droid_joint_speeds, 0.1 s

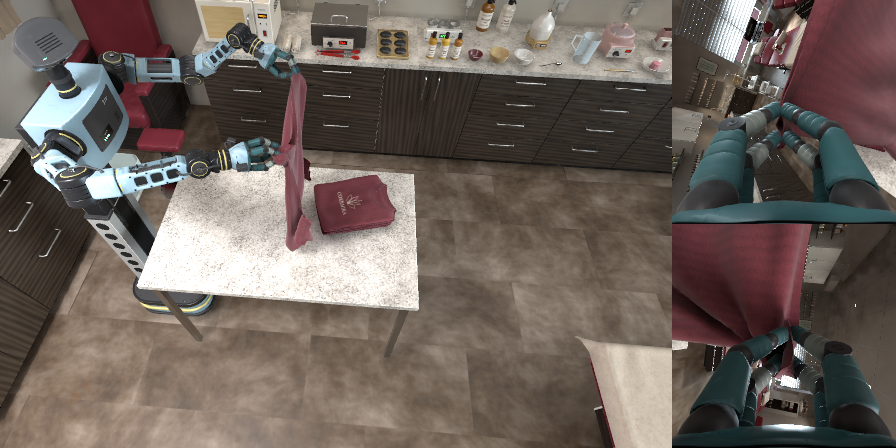R joints 118 41 -119 73 94 -6 14, 762 -193 674, 90 41 -15, 10 14 98, 0, tips 18 -1 131, 19 12 133, -19 8 132, -19 -6 133. L joints 74 20 -24 67 -138 65 -150, 762 198 674, 87 -30 -39, -48 -39 -78, 0, tips 18 3 131, 19 -8 132, -19 -9 133, -19 6 132. Torso joints 933. Base. Camera 999 -1017 1540, -4 56 -83, 100 8 1

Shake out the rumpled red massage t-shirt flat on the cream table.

[-0.67, 0.05, 0.82, -0.10, -1.37, -0.27, 0.79, 1.00, 0.000, 0.000, 0.000, 0.000, 0.000, 0.000, 0.000, 0.000, 0.000, 0.000, 0.000, 0.000, -0.09, 0.10, -0.31, -0.06, -0.03, -0.49, 0.09, 1.00, 0.000, 0.000, 0.000, 0.000, 0.000, 0.000, 0.000, 0.000, 0.000, 0.000, 0.000, 0.000, 0.000, 0.000, 0.000, 0.00]
